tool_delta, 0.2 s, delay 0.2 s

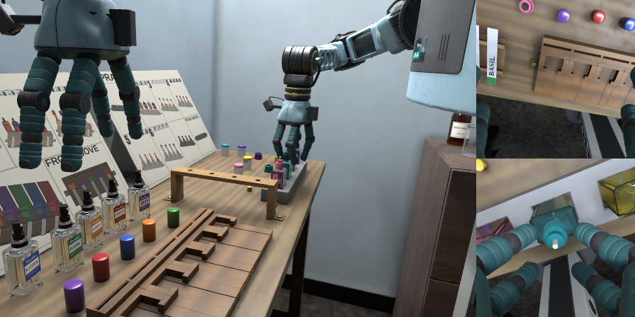R 139 214 816, 0 100 0, 63 0 77, 27, tips 18 -22 131, 19 22 131, -19 22 131, -19 -22 131. L -146 82 350, 0 100 0, 13 0 99, 112, tips 19 66 131, 19 -66 131, -19 -66 131, -19 66 131. Base. Camera 301, 1 27 96, 100 -4 0

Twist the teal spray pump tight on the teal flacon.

R508516501500500384499i500500500m500500500r500500500 L500500500 B500500500
